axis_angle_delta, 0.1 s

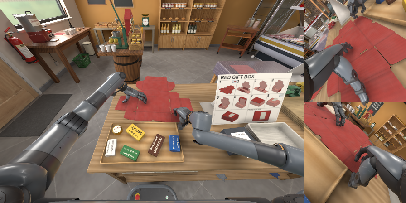R 498 -167 834, 14 3 -99, 97 22 14, 24, tips 17 18 107, 26 73 109, 6 44 75, -13 40 67. L 658 132 820, 1 -1 -100, 0 100 -1, 96, tips 17 37 106, 32 -129 106, 6 -131 107, -20 -130 104. Base. Head 0 46. Camera 129 -1 1376, 70 0 -72, 0 -100 0

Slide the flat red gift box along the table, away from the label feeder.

right position: 0.1 0.0 -0.5; rotation: -0.15 0.98 -0.10 0.1; gripper: 2.4; thumb: 0.0 0.0 0.0; index: 0.0 0.0 0.0; middle: 0.0 0.0 0.0; ring: 0.0 0.0 0.0
left position: 0.0 0.3 -0.7; rotation: 0.89 0.39 0.23 1.4; thumb: 0.0 0.0 -0.1; index: 0.0 0.0 0.1; middle: 0.0 0.9 0.5; ring: 0.0 0.0 0.0
base: 0.0 0.0 0.0
